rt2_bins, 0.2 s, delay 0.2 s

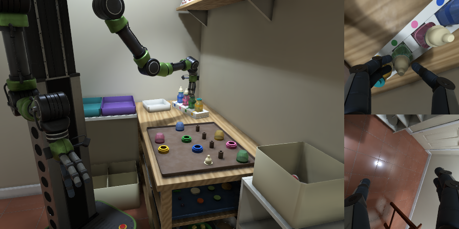R 471 -319 948, 66 -17 -73, 71 -18 68, 126, tips 0 -75 146, 12 74 147, -12 74 147. L 230 829 946, -1 -2 -100, -25 97 -2, 40, tips 0 29 145, 12 -27 147, -12 -28 147. Base. Camera 994 -642 1350, -51 80 -32, 84 54 0

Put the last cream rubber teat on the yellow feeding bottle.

0 128 128 128 128 128 128 0 128 128 128 128 128 128 128 128 128 128 128 141 128 128 128 171 128 128 128 128 128 128 128 128 128 128 128 128
